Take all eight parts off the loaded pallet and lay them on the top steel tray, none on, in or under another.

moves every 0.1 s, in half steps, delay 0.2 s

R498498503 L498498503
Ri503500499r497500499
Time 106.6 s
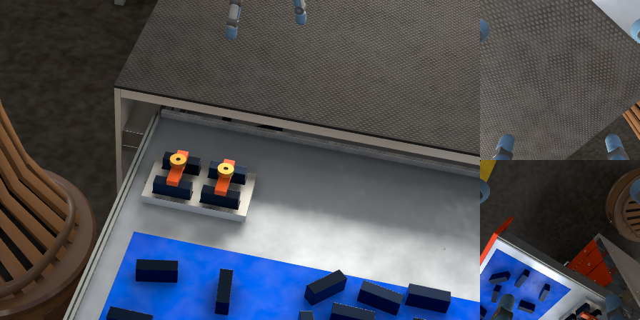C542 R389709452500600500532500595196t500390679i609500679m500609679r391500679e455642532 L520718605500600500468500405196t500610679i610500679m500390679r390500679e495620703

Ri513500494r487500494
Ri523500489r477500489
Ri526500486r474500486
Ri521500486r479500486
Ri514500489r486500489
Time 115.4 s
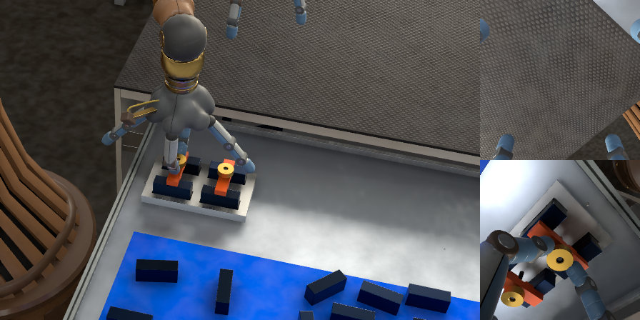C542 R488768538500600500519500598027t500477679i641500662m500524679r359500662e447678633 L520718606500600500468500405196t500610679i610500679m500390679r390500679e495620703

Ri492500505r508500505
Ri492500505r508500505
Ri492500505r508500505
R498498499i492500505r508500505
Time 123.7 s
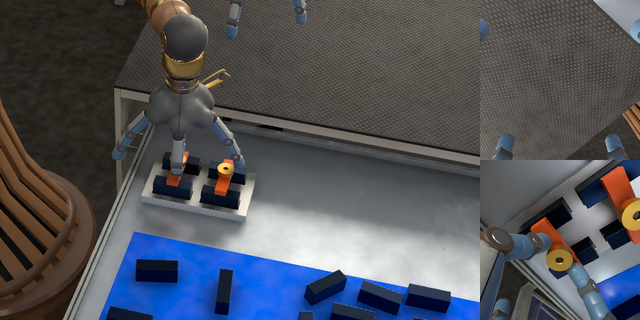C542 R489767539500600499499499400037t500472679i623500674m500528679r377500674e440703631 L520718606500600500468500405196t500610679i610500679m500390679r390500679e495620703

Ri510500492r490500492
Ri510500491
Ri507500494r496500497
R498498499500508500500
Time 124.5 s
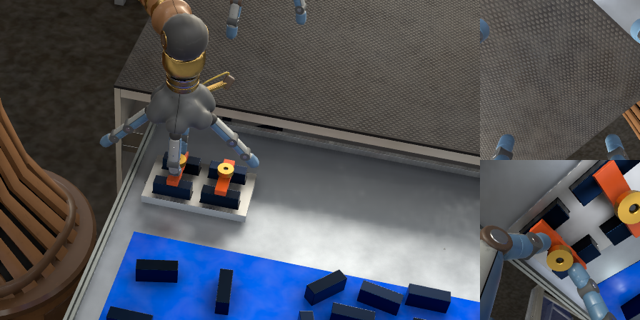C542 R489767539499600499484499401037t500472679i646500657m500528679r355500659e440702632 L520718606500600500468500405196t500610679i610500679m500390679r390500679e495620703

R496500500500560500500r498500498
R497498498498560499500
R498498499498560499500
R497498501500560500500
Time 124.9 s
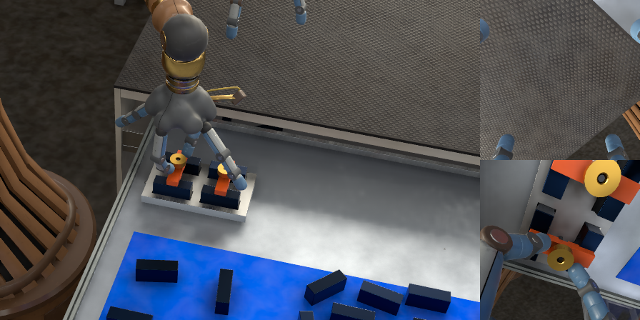C542 R489767539499600500441499419037t500472679i646500658m500528679r356500659e442697632 L520718606500600500468500405196t500610679i610500679m500390679r390500679e495620703

R497498498500560500500
R497498498500560500500
R498498499500560500500
R498500499500558500500
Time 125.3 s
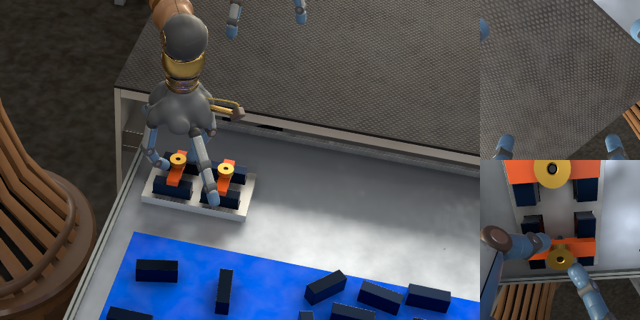C542 R489767539499600500411499455037t500472679i646500658m500528679r356500659e443692633 L520718606500600500468500405196t500610679i610500679m500390679r390500679e495620703

R498500499498558499500
R497498498498560499500
R496498500500560500500
R497498501500560500500
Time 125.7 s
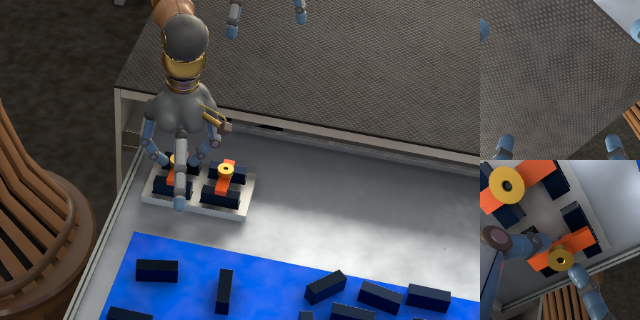C542 R489767539500600500400500493037t500472679i646500658m500528679r356500659e445687633 L520718606500600500468500405196t500610679i610500679m500390679r390500679e495620703

R498498499500560500500
R497498498500560500500
R497498498500560500500
R498498499500560500500
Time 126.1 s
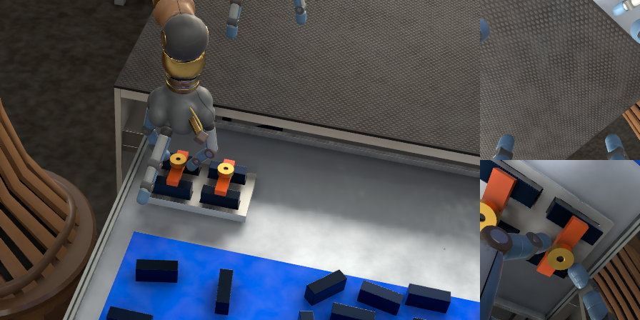C542 R489767539499600500410499544037t500472679i646500658m500528679r356500659e446683633 L520718606500600500468500405196t500610679i610500679m500390679r390500679e495620703

R497500498500560500500
R496500500500560500500
R497498498498558499500
R498498499498558499500
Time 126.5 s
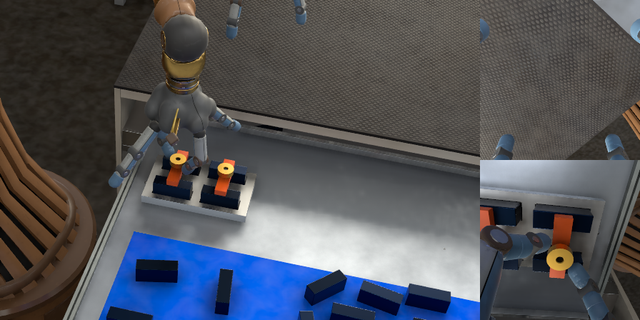C542 R488768538499600500440499580037t500472679i646500658m500528679r356500659e447679632 L520718606500600500468500405196t500610679i610500679m500390679r390500679e495620703

R497498501500560500500
R498498499500560500500
R498498499500552500500
R497500501500530500500
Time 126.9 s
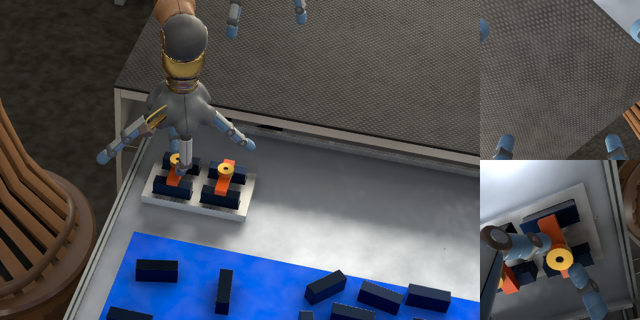C542 R489767538500600500482500598037t500472679i646500658m500528679r356500659e447676632 L520718606500600500468500405196t500610679i610500679m500390679r390500679e495620703

hold
R497498498
hold
hold
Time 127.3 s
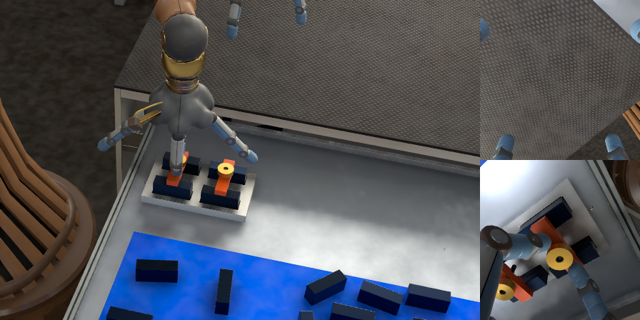C542 R489767539500600500501500600037t500472679i646500658m500528679r356500659e448674632 L520718606500600500468500405196t500610679i610500679m500390679r390500679e495620703

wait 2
Rt500504500m500496500r498500498
Rt500505500m500495500
Rt500505500
Rt500505500m500495500
Rt500501499m500498499
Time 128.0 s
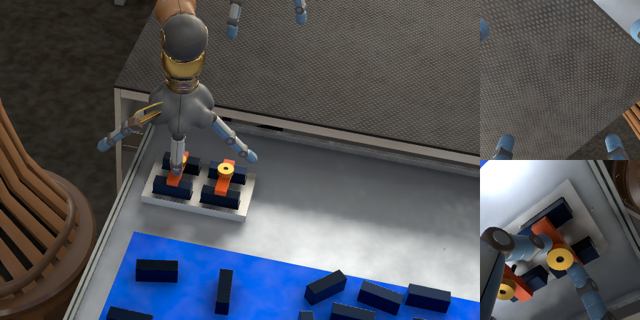C542 R489767538500600500501500600032t500475679i646500658m500526679r357500660e448674632 L520718606500600500468500405196t500610679i610500679m500390679r390500679e495620703

Rt500504498i498500502m500494497r498500498
Rt500507496i493500506m500490494r502500502
Rt500508496m500488494r507500505
Ri492500506r509500507
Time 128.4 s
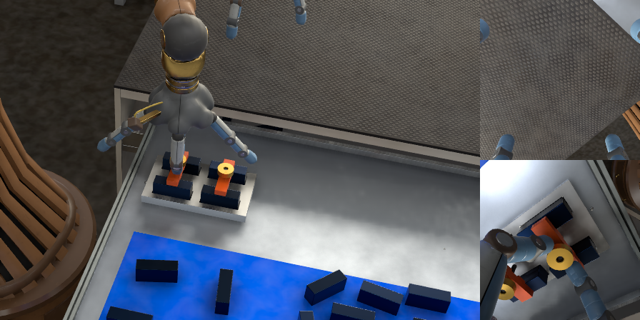C542 R489767538500600500501500600028t500476679i645500658m500524679r357500661e448674632 L520718606500600500468500405196t500610679i610500679m500390679r390500679e495620703

Rt500508496i492500506r508500506
Ri492500506r504500502
Ri492500505r501500501
Ri492500505
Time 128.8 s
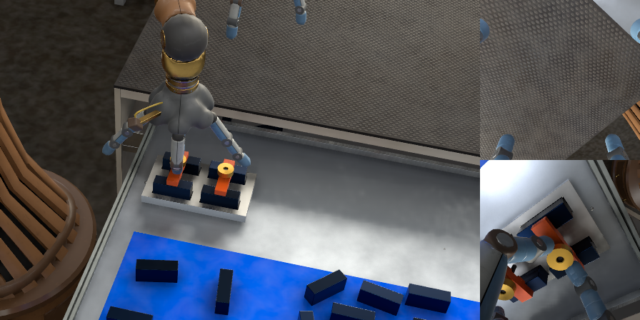C542 R489767538500600500501500600027t500477679i635500666m500523678r370500670e448674632 L520718606500600500468500405196t500610679i610500679m500390679r390500679e495620703

Ri492500505r498500498
Ri492500505
Ri493500504
hold
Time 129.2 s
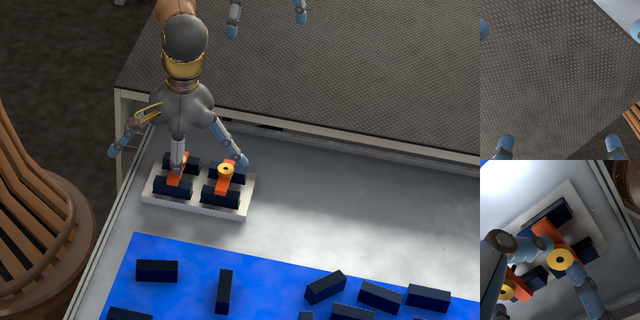C542 R489767538500600500501500600027t500477679i626500672m500523678r374500673e448674632 L520718606500600500468500405196t500610679i610500679m500390679r390500679e495620703

hold
R497498498501490498500
R497498498501460498500i498500501
R498498499500434500500
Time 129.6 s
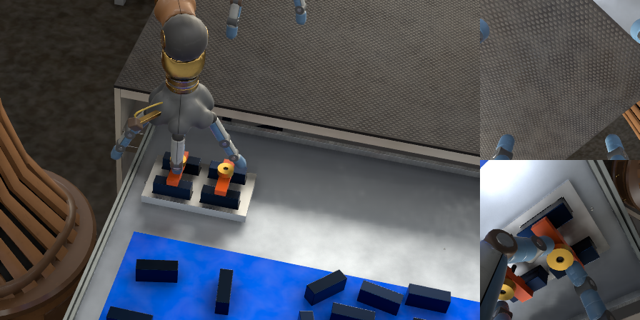C542 R489767538500600500500500600027t500477679i620500675m500523678r377500675e448674632 L520718606500600500468500405196t500610679i610500679m500390679r390500679e495620703

R498498499500424500500
R498498499500422500500
R498498499500422500500i499500500m502488494r494500496
R498498499500422500500
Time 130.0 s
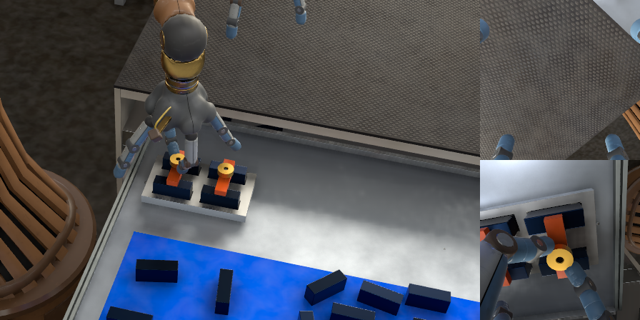C542 R489767538500600500453500588027t500477678i619500676m499523678r377500675e448676632 L520718606500600500468500405196t500610679i610500679m500390679r390500679e495620703

R498498499500422500500
R498498499500422500500i498500501
R498498499500422500500
R496498500500422500500
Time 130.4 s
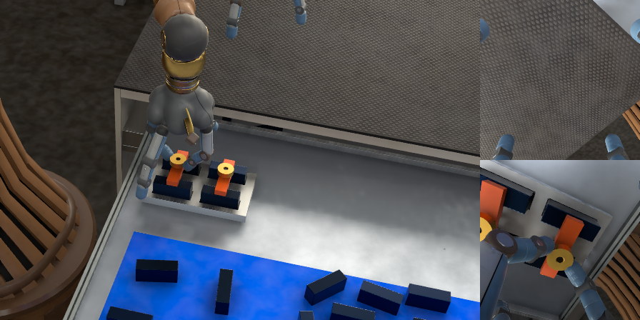C542 R489767538499600500411500546027t500477678i618500676m499523678r376500674e447679633 L520718606500600500468500405196t500610679i610500679m500390679r390500679e495620703

R496498500500422500500
R497498498503422499500
R497498498503424499500
R498498499500424500500
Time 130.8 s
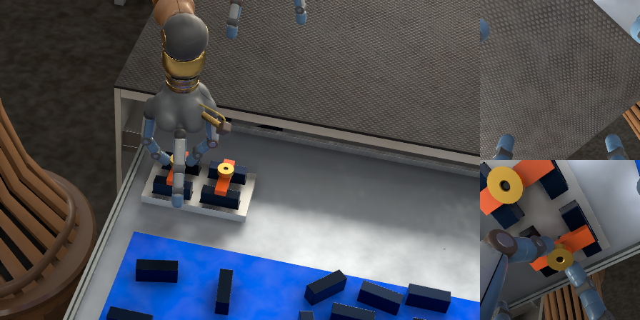C542 R489767539499600499401499487027t500477678i616500677m499523678r376500674e446683633 L520718606500600500468500405196t500610679i610500679m500390679r390500679e495620703

R498498499500422500500
R498498499500422500500
R496500500500422500500
R496498500500422500500m504488494
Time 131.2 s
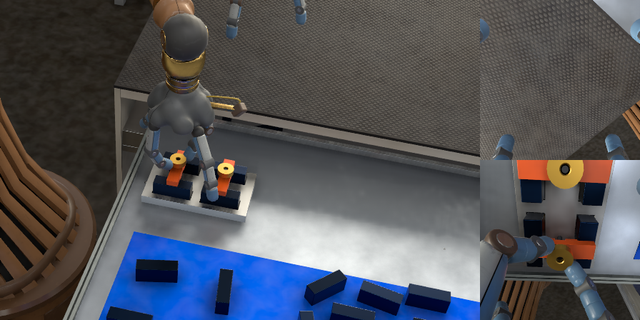C542 R489767539499600500425499434027t500477678i616500677m499523678r376500674e445687633 L520718606500600500468500405196t500610679i610500679m500390679r390500679e495620703

R498498499500422500500
R498500499500422500500
R498498499502432501500
R496498500502462501500
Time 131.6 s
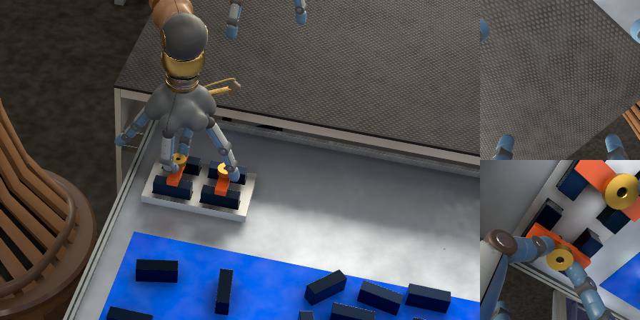C542 R489767539500600499468499405027t500477678i616500677m500523678r376500674e443692633 L520718606500600500468500405196t500610679i610500679m500390679r390500679e495620703

hold
Rm501489494
hold
hold
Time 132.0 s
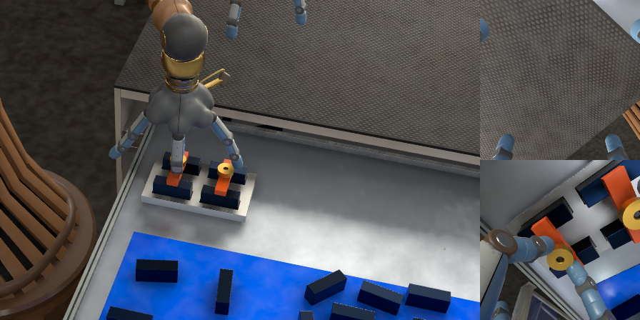C542 R488767539499600499499499400026t500477678i616500677m501523678r376500674e443694633 L520718606500600500468500405196t500610679i610500679m500390679r390500679e495620703

hold
R497496498
hold
hold
R497498498
hold
hold
Rm500489495
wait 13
Rt500504498m500494497r497500498
Rt500501500m500499500r499500500
Rt500499500m500501500
Rt500499500m500502500
Rt500498499m500502499
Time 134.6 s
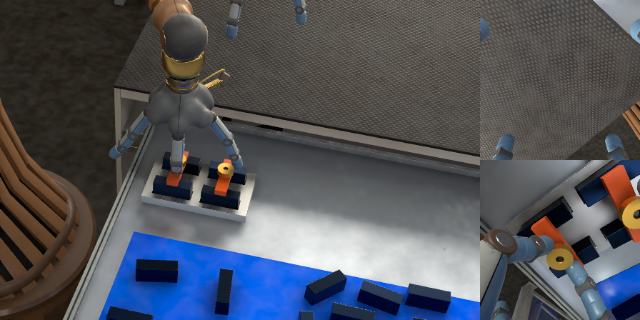C542 R488767539499600500499500400028t500476679i616500677m501523678r377500675e443694633 L520718606500600500468500405196t500610679i610500679m500390679r390500679e495620703

Rt500498500m500503500r501500501
Rt500498499i505500497r497500498
Rt500498500i512500493r491500494
Ri517500490
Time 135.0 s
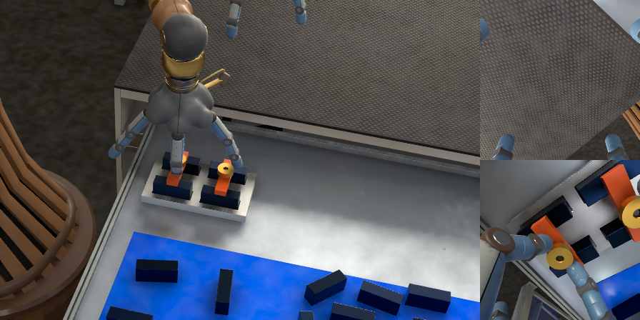C542 R488767539499600499499499400032t500474679i616500677m501526678r376500674e443694633 L520718606500600500468500405196t500610679i610500679m500390679r390500679e495620703

Ri520500488r485500490
Ri517500488m499501500r490500493
Ri511500491r487500489
Ri505500495r492500493
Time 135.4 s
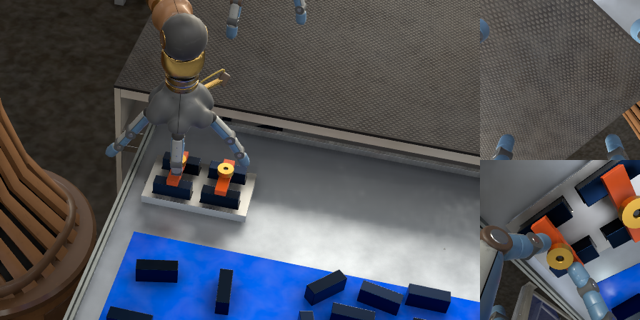C542 R488767539499600499499499400035t500472678i630500670m501527678r370500671e443694633 L520718606500600500468500405196t500610679i610500679m500390679r390500679e495620703

Ri503500498r493500494
R498500499500512500500
R498500499500536500500i505500496r498500498
R497498501500554500500i505500496
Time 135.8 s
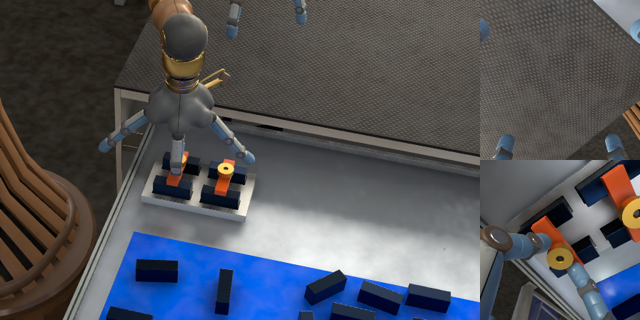C542 R488767539499600499499499400036t500472679i639500663m500528678r357500660e443694633 L520718606500600500468500405196t500610679i610500679m500390679r390500679e495620703

R497498501501560498500
R498498499501560498500
R497500498500560500500
R498498499500560500500
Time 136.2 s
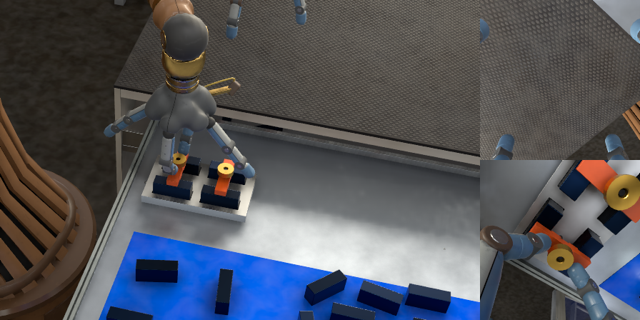C542 R489767539499600500470500405036t500472679i645500659m500528678r355500658e444690633 L520718606500600500468500405196t500610679i610500679m500390679r390500679e495620703

R498498499500560500500
R497498498500560500500
R497498498498560499500
R497498498498560499500
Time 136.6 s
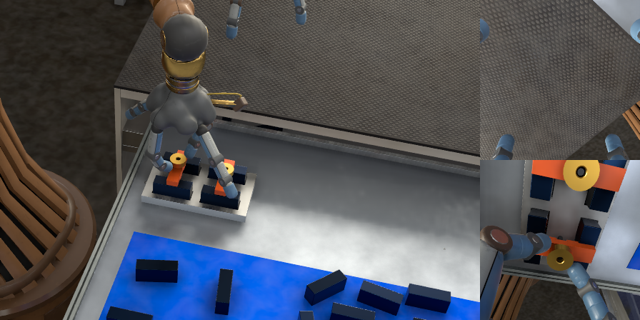C542 R489767539499600500426500433036t500472679i646500658m500528678r354500657e445686633 L520718606500600500468500405196t500610679i610500679m500390679r390500679e495620703

R497500501500560500500
R498500499500560500500
R498498499500560500500
R497498498500560500500
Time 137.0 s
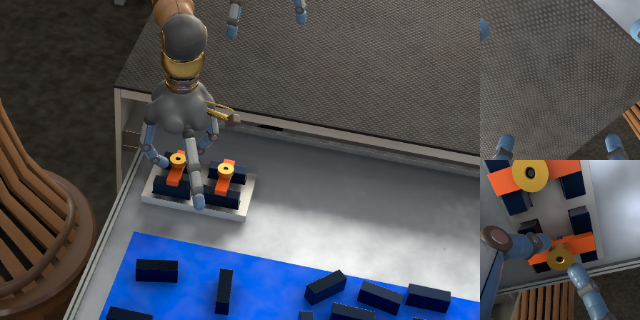C542 R489767539500600500405500468036t500472679i646500658m500528678r354500657e446682633 L520718606500600500468500405196t500610679i610500679m500390679r390500679e495620703

R496498500500558500500
R497498501500558500500
R498498499500560500500
R498498499500560500500
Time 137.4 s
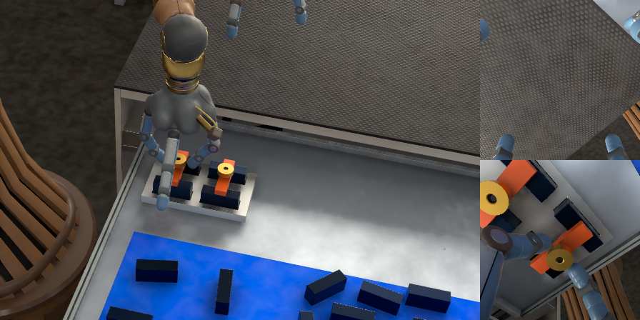C542 R489767538500600500402500519036t500472679i646500658m500528678r354500657e447679633 L520718606500600500468500405196t500610679i610500679m500390679r390500679e495620703

R498498499500560500500
R496500500500560500500
R496500500500560500500
R498498499500560500500
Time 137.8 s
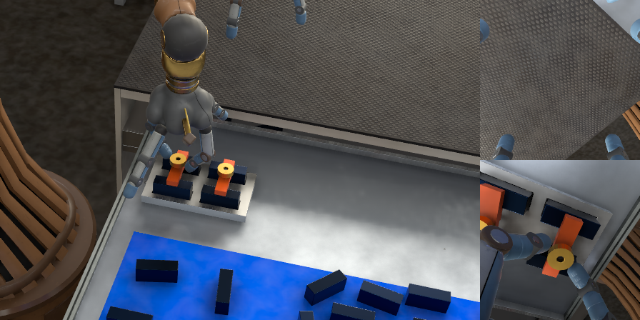C542 R489767538500600500421500561036t500472679i646500658m500528678r354500657e448675632 L520718606500600500468500405196t500610679i610500679m500390679r390500679e495620703

R498498499498560499500
R498498499498560499500
R498498499500560500500
R497500498500558500500
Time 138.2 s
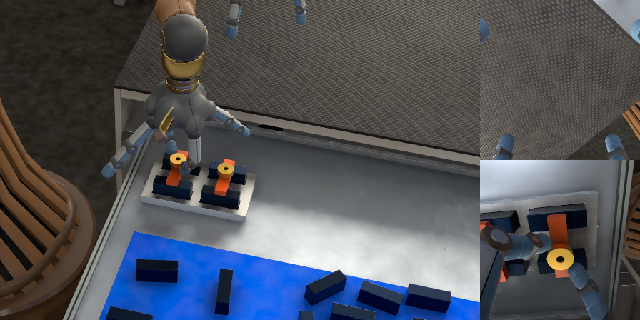C542 R489767538500600500457500590036t500472679i646500658m500528678r354500657e448672632 L520718606500600500468500405196t500610679i610500679m500390679r390500679e495620703

R497500498500548500500
R497498498500524500500
hold
hold
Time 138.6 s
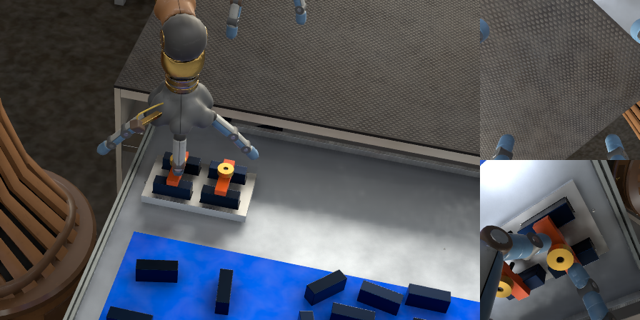C542 R489767538500600500495500600036t500472679i646500658m500528678r354500657e449670632 L520718606500600500468500405196t500610679i610500679m500390679r390500679e495620703

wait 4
Rt500504500m500496500
hold
Rt500504500m500496500
Rt500504500m500495500
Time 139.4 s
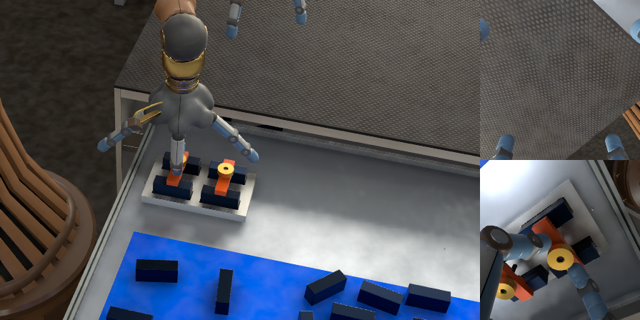C542 R489767538500600500501500600035t500473679i646500658m500527679r354500657e449670632 L520718606500600500468500405196t500610679i610500679m500390679r390500679e495620703

Rt500501500m500499500
Rt500503498i498500502m500495497r502500502
Rt500506497i494500505m500491495r506500505
Rt500507496i493500506m500488494r508500506
Ri492500506r508500506
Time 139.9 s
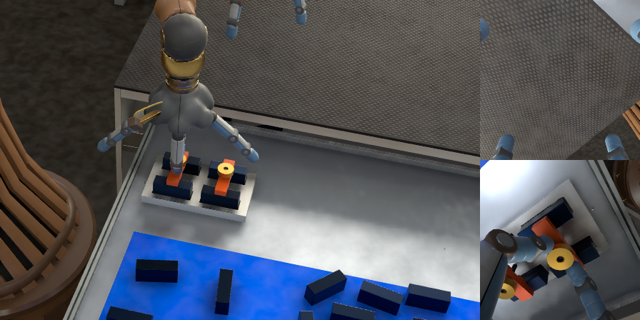C542 R489767538500600500501500600029t500476679i646500658m500524679r355500658e449670632 L520718606500600500468500405196t500610679i610500679m500390679r390500679e495620703

Rt500507496i492500506r508500506
Ri492500506r508500505
Ri492500505r508500505
Ri492500505r508500505
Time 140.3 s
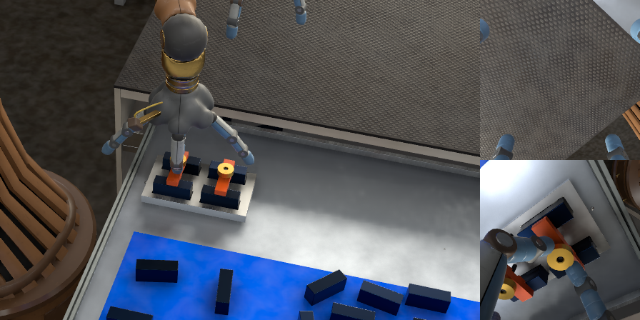C542 R489767538500600500501500600027t500477678i637500665m500523678r364500665e449670632 L520718606500600500468500405196t500610679i610500679m500390679r390500679e495620703

Rt500507497i492500505r508500504
Ri492500505r507500504
Ri492500504r507500504
hold
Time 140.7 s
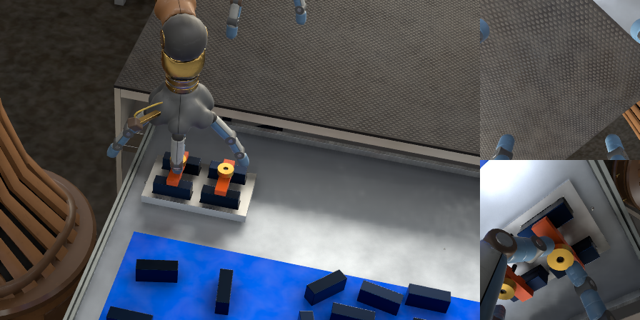C542 R489767538500600500501500600027t500477678i627500672m500523678r374500671e449670632 L520718606500600500468500405196t500610679i610500679m500390679r390500679e495620703

R498498499500486500500r505500503
R498498499500458500500i496500501r505500503
R498498499501436498500
R498498499501428498500
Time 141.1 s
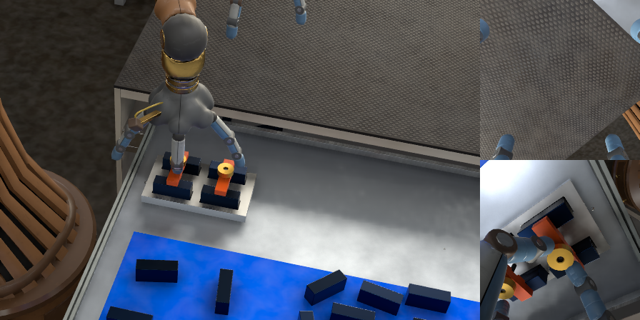C542 R489767538500600500496500600027t500477678i619500676m500523678r381500675e449670632 L520718606500600500468500405196t500610679i610500679m500390679r390500679e495620703

R497498498500426500500
R497498501500426500500
R497498501500428500500
R498498499500428500500
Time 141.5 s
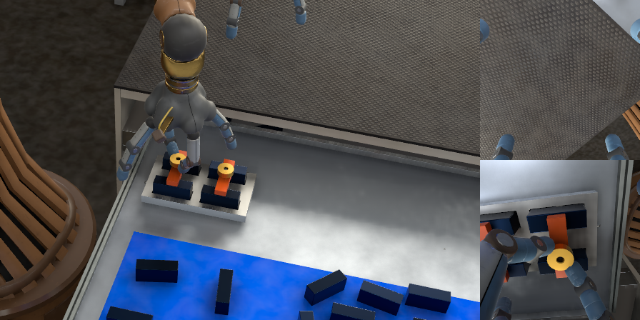C542 R489767538500600500447500585026t500477678i615500677m499523678r384500677e448672632 L520718606500600500468500405196t500610679i610500679m500390679r390500679e495620703

R498498499500426500500m502489495
R498498499500426500500
R496498500500428500500
R496498500500428500500
